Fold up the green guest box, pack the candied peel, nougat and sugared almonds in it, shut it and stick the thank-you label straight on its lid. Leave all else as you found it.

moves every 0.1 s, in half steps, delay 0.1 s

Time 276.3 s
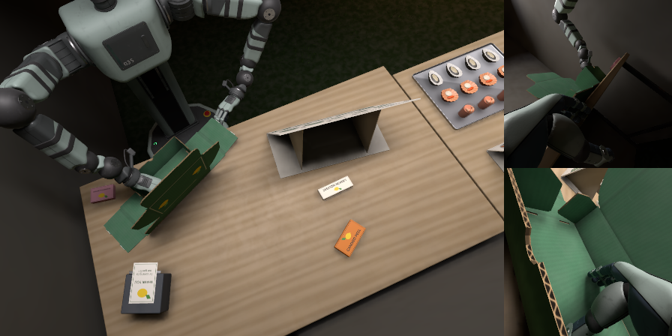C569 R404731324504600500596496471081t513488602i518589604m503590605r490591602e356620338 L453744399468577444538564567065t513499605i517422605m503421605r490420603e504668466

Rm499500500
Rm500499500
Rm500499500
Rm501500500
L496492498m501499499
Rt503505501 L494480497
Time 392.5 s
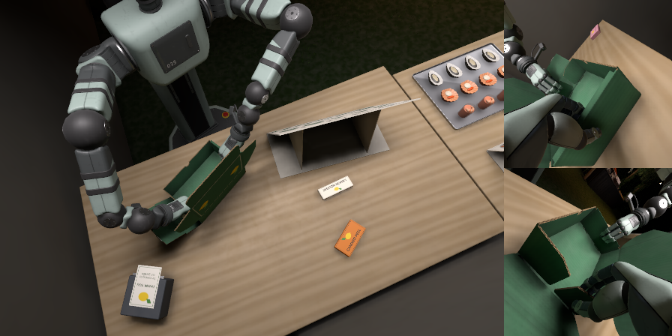C569 R434719299509599490568501573013t513527605i517551606m503552605r490552602e400626327 L467721349500600495572504569004t513467604i518449605m503451605r490452602e523641418

Rt500505500i500494500m500495500r500495500
Rt500505500i500494500m500495500r500495500
Rt500505500m500495500r500494500
Rt500501499m500497500r500499499
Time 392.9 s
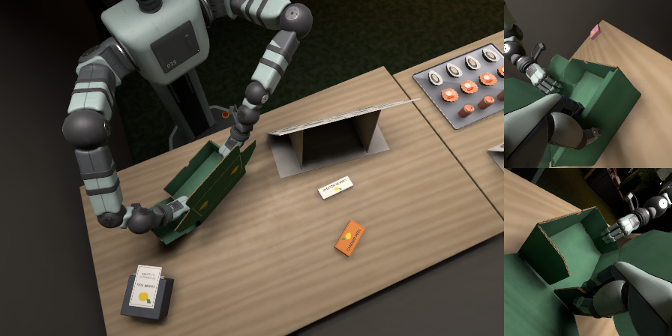C569 R434719299509599490568501573002t513531605i518545606m503547605r489547603e400626327 L467721349500600495572504569004t513467604i518449605m503451605r490452602e523641418

Rt501512495i499493497m501498498r500497498
Rt503524489i499487494m501495497r501495498
Rt504531483i499483491m501493495r501495498
Rt504529485
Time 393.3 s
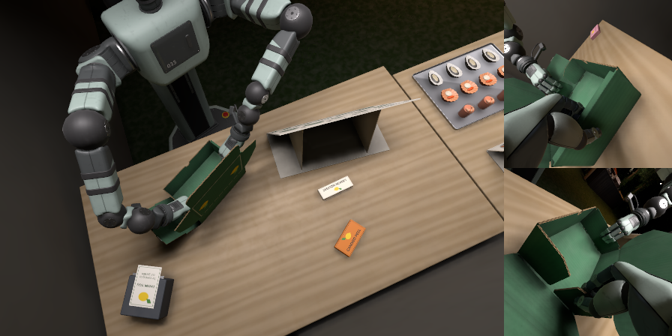C569 R434719299509599490568501573000t513533604i518542605m504545605r489546603e400626327 L467721349500600495573504569004t513467604i518449605m503451605r490452602e523641418

Rt504529485m500493496r501494497
hold
Rr501495498
R500498503499500498500
R497500502498500497500
R495504504495500494500
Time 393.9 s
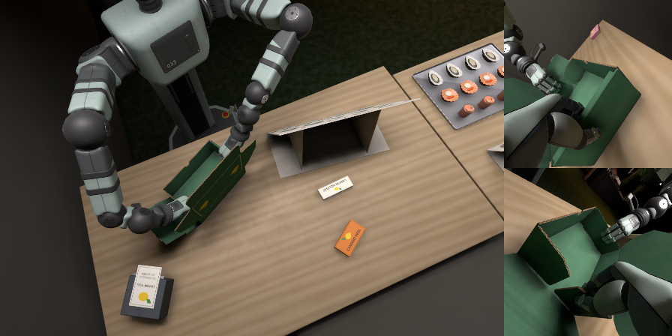C569 R434719300510599490568501574000t512533604i517543605m503545604r490546602e400626327 L467721349500600495573504569004t513467604i518449605m503451605r490452602e523641418

R495506506492500493500
R495506506492500493500
R495508506495500494500
R494508505495500494500
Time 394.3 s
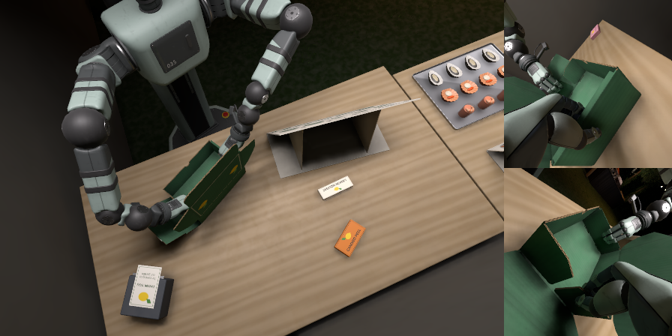C569 R434720300514598486567501574000t512534604i517543605m503545604r490546602e400625327 L467721349500600495572504569004t513467604i518449605m503451605r490452602e523641417

R494508505495500494500
R496508505496502495500
R498506504498502497500
hold
